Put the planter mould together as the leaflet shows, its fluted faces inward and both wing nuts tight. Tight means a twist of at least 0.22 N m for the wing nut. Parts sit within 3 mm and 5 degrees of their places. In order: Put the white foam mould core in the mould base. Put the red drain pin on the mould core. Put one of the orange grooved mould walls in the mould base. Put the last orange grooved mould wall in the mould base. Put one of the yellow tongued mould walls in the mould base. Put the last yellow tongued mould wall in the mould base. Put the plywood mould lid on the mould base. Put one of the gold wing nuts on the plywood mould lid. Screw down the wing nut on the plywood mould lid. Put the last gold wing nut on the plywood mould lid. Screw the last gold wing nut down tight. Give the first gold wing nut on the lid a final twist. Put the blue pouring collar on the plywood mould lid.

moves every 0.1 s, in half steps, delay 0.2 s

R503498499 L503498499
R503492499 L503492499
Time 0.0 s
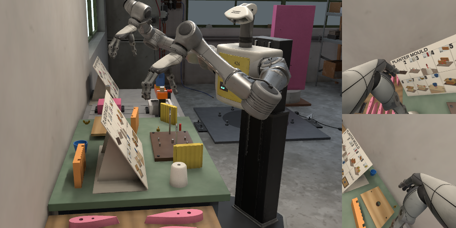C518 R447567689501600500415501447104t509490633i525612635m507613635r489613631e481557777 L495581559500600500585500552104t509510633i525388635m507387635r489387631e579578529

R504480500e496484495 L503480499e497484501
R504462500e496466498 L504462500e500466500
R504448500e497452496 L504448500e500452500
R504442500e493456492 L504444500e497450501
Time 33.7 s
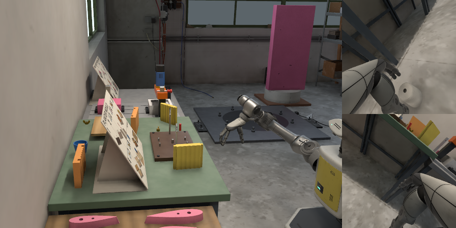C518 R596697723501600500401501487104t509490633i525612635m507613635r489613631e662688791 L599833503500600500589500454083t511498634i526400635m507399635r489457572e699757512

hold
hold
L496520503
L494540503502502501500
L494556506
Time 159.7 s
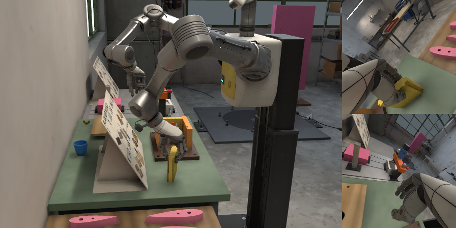C518 R460611674500600499547501588037t514525634i526577636m506577635r489544571e482523717 L506639547502598517401500513018t516468634i526434636m507433635r489454560e520526503

L500398504t503469488e536448497
L502388505t503469488e540446497
L502388513498508499500t503469488e531446505
L501392528498518499500t503469488i497518493e514450521
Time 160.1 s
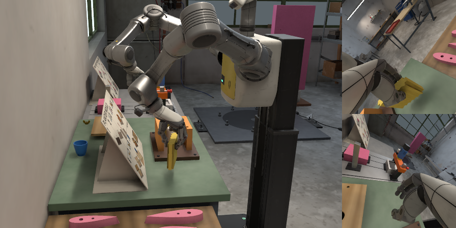C518 R460611674500600499547501588037t514525634i526577636m506577635r489544571e482523717 L506623547502598517401499513018t516468634i526434636m507433635r489454560e527516501

L499406545496528498500t503469488e491454538
L498426558496534498500t503469488e473460551
L499448565496538500500t503469488e460466558
L499466565497540501500t503469488e454474564
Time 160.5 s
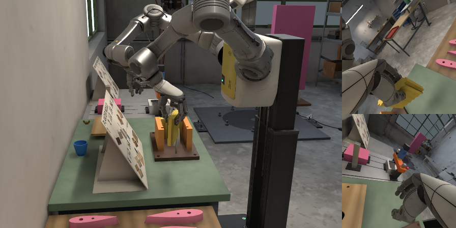C518 R461611673500600499547501588037t514525634i526577636m506577635r489544571e482523717 L506601552503599516403499524018t516468634i526434636m507433635r489454560e532505504

L500480564497540501500t503469488e452480565
L500488564497540501500t503469488e452486568
L502492564497540501500t503469488e452490568
L504496565499538502500t503469488e457492568
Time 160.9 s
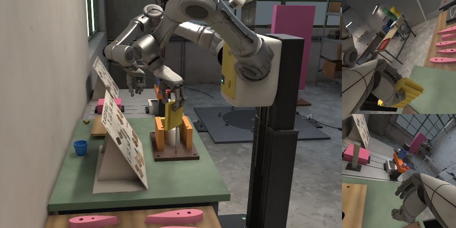C518 R460611674500600499547501588037t514525634i526577636m506577635r489544571e482523717 L505594563506599512411500546018t516468634i526434636m507433635r489454560e524499516

L504498564498538504500t503469488e459494569
L504500564498540504500t503469488e462496571
L503498563499540502500t503469488e467498571
L503498563499538502500t503469488e469498570
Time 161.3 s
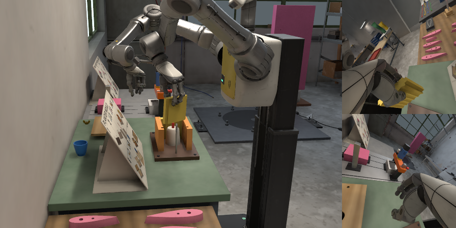C518 R460611674500600499547501588037t514525634i526577636m506577635r489544571e482523717 L505593576508599508428500569018t516468634i526434636m507433635r489454560e515496531

L501500562500538504500t503469488e474498570
L503504563500538504500t503469488
L503508563500540504500t503469488
L504512561501540503500t503469488
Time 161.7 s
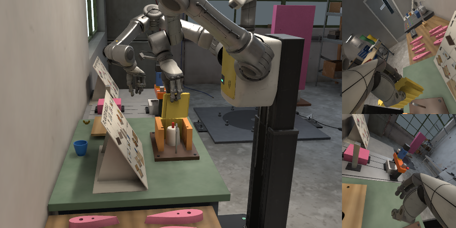C518 R460611674500600499547501588037t514525634i526577636m506577635r489544571e482523717 L505593589508600504450501586018t516468634i526434636m507433635r489454560e509495546

L502524556501536503500t503469488i496518493e477516565
L501538546501528503500t503469488e475524559
L500546530501520503500t503469488e475530543
L502546513t503469488e477532522
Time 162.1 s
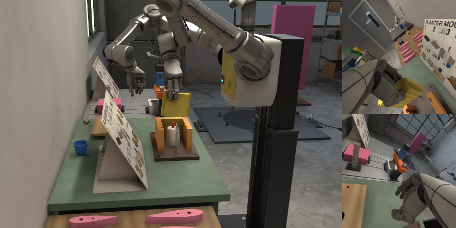C518 R460611674500600499547501588037t514525634i526577636m506577635r489544571e482523717 L505595602507600501476501597018t516468634i526434636m507433635r489454560e505497560

L503534499t503469488
Lt503469488
Lt502469488
Lt502469488
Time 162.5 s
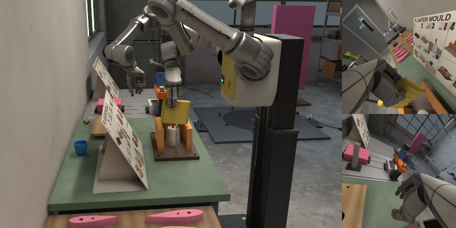C518 R460611674500600499547501588037t514525634i526577636m506577635r489544571e482523717 L505605608506600500487501599018t516468634i525434636m507433635r489454560e500502567

Lt502469488
L504502497t502469488
L505506496499500502500t502469488
L506508494498502504500t502469488
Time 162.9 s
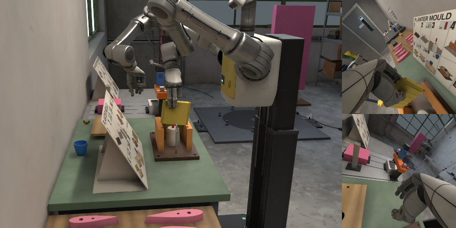C518 R460611674500600499547501588037t514525634i526577636m506577635r489544571e482523717 L505605608505600500487500599018t516468634i525434636m507433635r489454560e500502567

Lt502469488
Lt502469488
Lt502469488
Lt502469488
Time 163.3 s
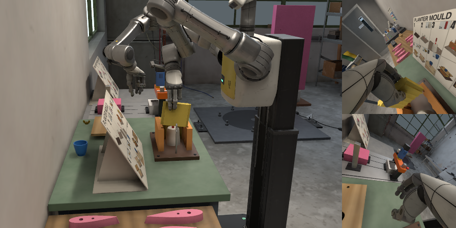C518 R460611674500600499547501588037t514525634i526577636m506577635r489544571e482523717 L505607607504600499488501599018t516468634i525434636m507433635r489454560e500503568

Lt502469488
Lt502469488
L502500496t502469488
Lt502469488
Lt502469488
Lt502469488
Lt501469488
Lt501469488
L503500499500498500500t501469488
L503502499501498498500t501469488
L503504499t501469488
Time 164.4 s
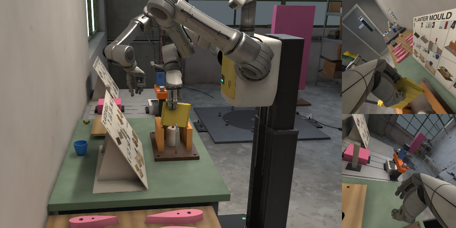C518 R460611674500600499547501588037t514525634i526577636m506577635r489544571e482523717 L505607607504600500488501599018t516468634i525434636m507433635r489454560e500503567

L503504499t501469488
L503508499t501469488
L503510499t501469488
L507510499t501469488
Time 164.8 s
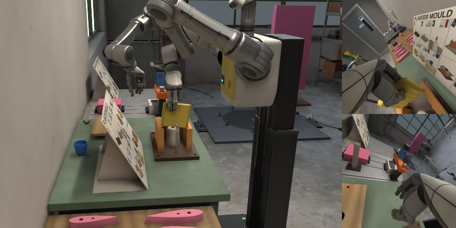C518 R460611674500600499547501588037t514525634i526577636m506577635r489544571e482523717 L505608607505600500487501599018t516468634i525434636m507433635r489454560e499504567

L512506499t501469488
L512504499t501469488
L507502499501500498500t501469488
Lt501469488
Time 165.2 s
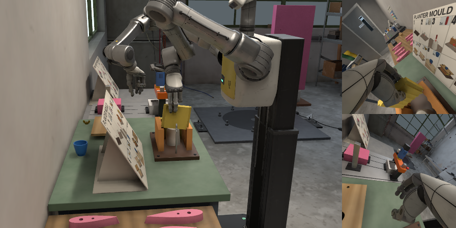C518 R460611674500600499547501588037t514525634i526577636m506577635r489544571e482523717 L506610607505600500487501599018t516468634i525434636m507433635r489454560e498505568

Lt501469488
Lt501469488
Lt501469488
Lt500469488
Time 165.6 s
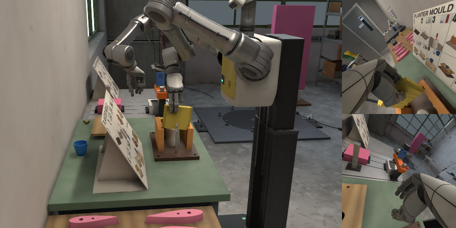C518 R460611674500600499547501588037t514525634i526577636m506577635r489544571e482523717 L507611607506600500487501599018t516468634i525434636m507433635r489454560e498506568

Lt500469488
L501500498499498497500t500469488
L497502496500498496500t500469488
L496506495501500494500t500469488
L493510496501500489500t500469488
L490514497502500488500t500469488
L488518496501500489500t500469488e489524494
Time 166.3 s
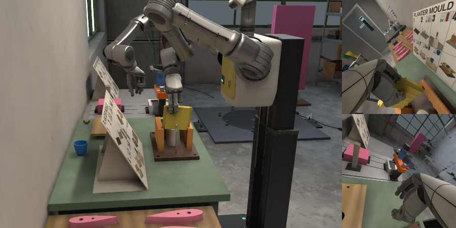C518 R460611674500600499547501588037t514525634i526577636m506577635r489544571e482523717 L506611607509600500487501599018t516468634i525434636m507433635r489454560e497507567

L491520495501500494500t500469488m499514494e490520497
L495512497500500496500t500469488
L501504498t500469488
Lt500469488
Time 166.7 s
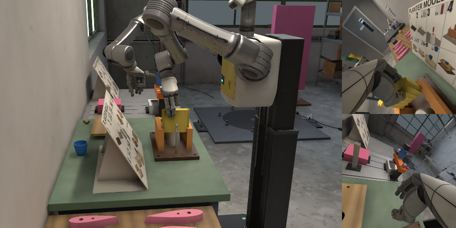C518 R460611674500600499547501588037t514525634i526577636m506577635r489544571e482523717 L504615607516599501487501599018t516468634i525434636m507433635r489454560e495511566

Lt500469488
L502502496t500469488
L501520498t499469488
L503540499t499469488
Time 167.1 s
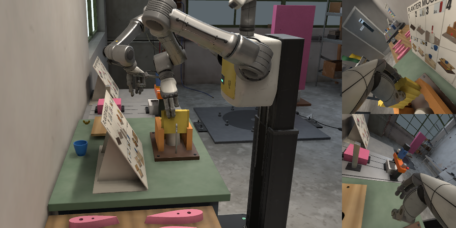C518 R460611674500600499547501588037t514525634i526577636m506577635r489544571e482523717 L504616607517599501487502599018t516468634i525434636m506433635r489454560e495512566

L502554501t499469488
L503558499t499469488e484544514
L503554499t499469488e486536513
L503546499t499469488
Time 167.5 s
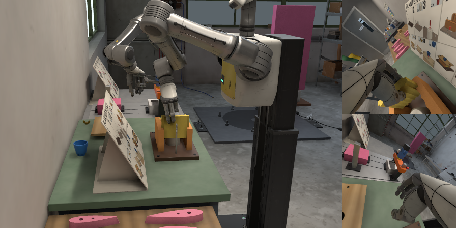C518 R460611674500600499547501588037t514525634i526577636m506577635r489544571e482523717 L503623607517598500487502599018t516468634i525434636m506433635r489454560e492518567

L503534499t499469488
L504524497t499470488
L502516496t499470488
L502512496t499469488
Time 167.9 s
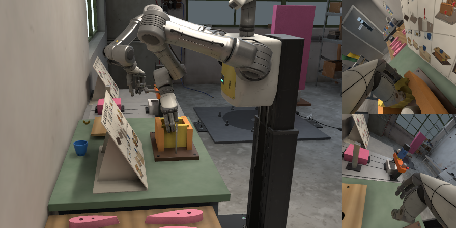C518 R460611674500600499547501588037t514525634i526577636m506577635r489544571e482523717 L504633607518598500487502599018t516468634i525434636m506433635r489454560e490525570

Lt499469488
L503504499t499469488
Lt498469488m500514493
Lt498469488
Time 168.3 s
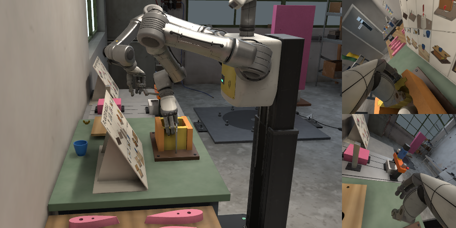C518 R460611674500600499547501588037t514525634i526577636m506577635r489544571e482523717 L503635607517599501487502599018t516468634i525434636m506434635r489454560e489527570

Lt498477492i498514495m500511495
Lt499492498i499505499m499504499
Lt500501500i500499500m499500500
Lm499499500
Li500499500m500499500
Lt500500499i500499500m500499500
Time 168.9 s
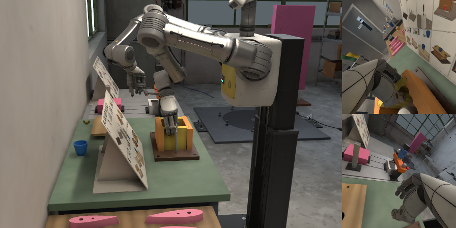C518 R460611674500600499547501588037t514525634i526577636m506577635r489544571e482523717 L503635607517599501486502599020t515469634i525433636m506433635r489454560e489527570

Lt500502500i500497500m500497500
Lt499506500i500492500m500493500r500501503
Lt499506501i500492500m501492500r500502506
Lt499503500r500503507
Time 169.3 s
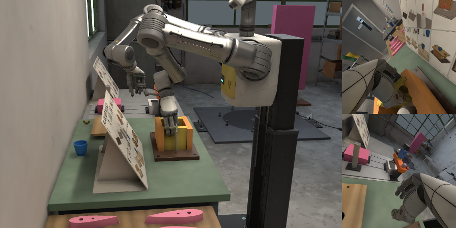C518 R460611674500600499547501588037t514525634i526577636m506577635r489544571e482523717 L504636607517599501487502599025t515471634i525430636m506430635r489454560e489528570

Lr500501506
Lr500500505
Lr500500503
hold
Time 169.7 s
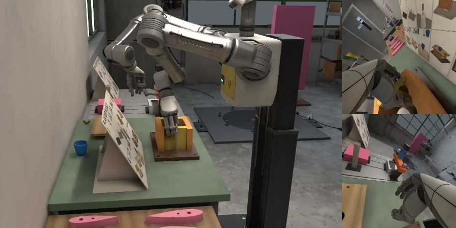C518 R460611674500600499547501588037t514525634i526577636m506577635r489544571e482523717 L504636607517599501487502599036t514475634i525423636m507423635r489457569e489528570

Lr500500501
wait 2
Rt500499501i500501500
Rt499492502i500510502m500505501r500499506
Rt497480502i499523502m500517502r499500526
Rt495472499i499526500m500528501r498529553
Rt496474497i499523497m500527499r498559552
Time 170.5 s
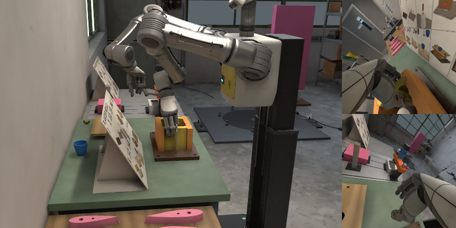C518 R460611674500600499547501588047t513519635i526584637m506580636r489542575e482523717 L503636607517599501487502599036t514475634i525423636m507423635r489456571e489528570

Rm500518498r500558530
Rr501536506
Rm500503499r501517498
Rr501511498
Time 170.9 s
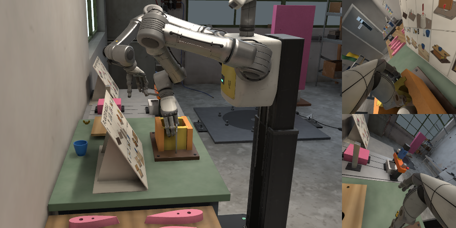C518 R460611674500600499547501588104t509490633i525612635m507611636r488600633e482523717 L503636607517599501487502599036t514475634i525423636m507423635r489456571e489528570

R496508498500508500500t501505501i500497501m500497500r500498499 L502482496
R483524498501524503500t501509501i500494500m500493500r500491500 L502454496
R473536499501534503500t502511500i500491500m500490500r500488500 L501422494e520440479
R470540502503538504500t502510500i500490499m500489500r500495500 L501400489500496500500e529424472
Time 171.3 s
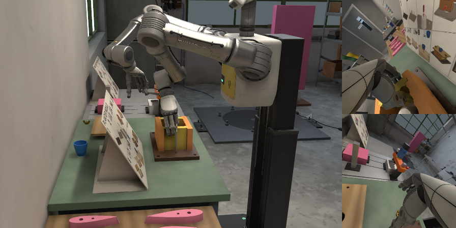C518 R459612674500600499551501586102t509493634i525610636m507610635r489608631e482524717 L503634607517599501487502599036t514475634i525423636m507423635r489456571e489527570

R470540502501538503500t501503500i500491500m500495500r500495500 L496408473501486503500e530432453
R468540501501538503500t501504500i500496500m500495500 L489438444501472503500e527456428
R468542501503538504500m500499500r500497500 L483470421499462502500e523480415
R469542499504538502500t501513500i500495500m500497500 L479486412498460504500e522492412
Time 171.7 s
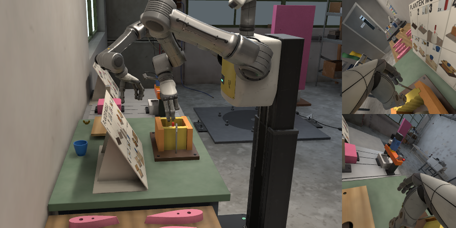C518 R453620674498600501572501569080t511503634i525597635m507600635r489598631e479531715 L503616603515599502480501598036t514475634i525423636m507423635r489456571e495513564

R469542499503538504500t500501500i500498500m500498500 L481494413498460504500e523496415
R470542502503538504500 L485498415498460504500e525500420
R471540503503538504500 L485498417496460503500e526502426
R472538501501538503500i500501500 L484496416495460504500e529504429
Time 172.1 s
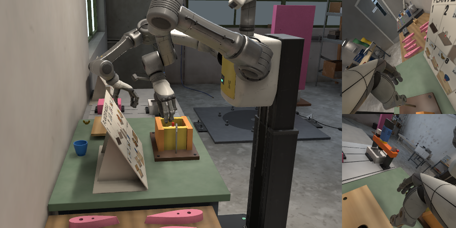C518 R445630675498600504588500547070t512510634i525594635m506596635r489596631e476540712 L498613586512599506454500589036t514475634i525423636m507423635r489456571e500509546

R470538500501536503500 L483496418495460504500e531504433
R470540500501536503500 L483496418495460504500e532506436
R477532501502528501500 L483496418496460503500e532506440
R490516502 L481494417496460503500e532508445
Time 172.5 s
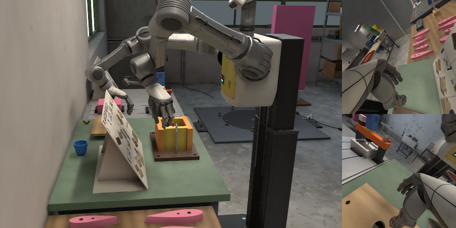C518 R439638675498600506598500522074t511506634i525595635m506596635r489596631e475550710 L494613569508599507430500572036t514475634i525423636m507423635r489456571e507509530

L481496417495460504500e532508449
R504498500501500503500 L483496418495460504500e531510455
L482494420496460503500e530520453
L480496419495460502500e528534447
